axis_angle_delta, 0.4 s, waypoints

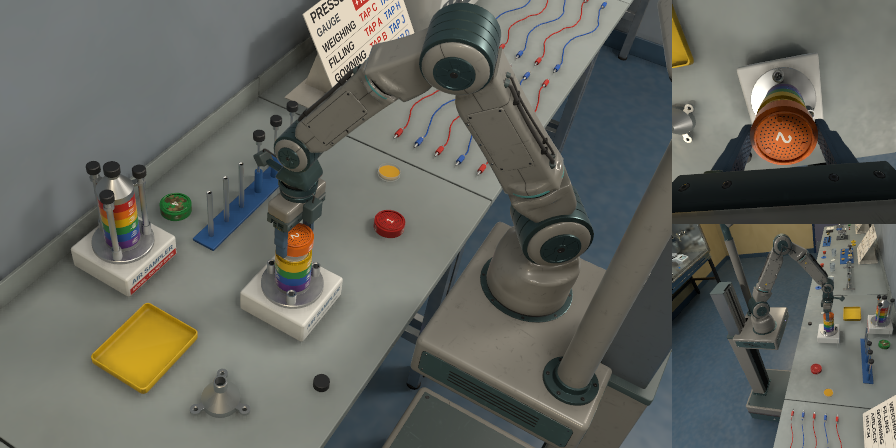R 467 135 189, 0 0 -100, -8 -100 0, 69. Base. Camera -51 996 1249, 32 -63 -71, -85 -52 8

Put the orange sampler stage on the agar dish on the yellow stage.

position: -0.1 0.1 -0.5; rotation: 0.55 -0.45 0.70 0.1; gripper: 5.9
base: 0.0 0.0 0.0
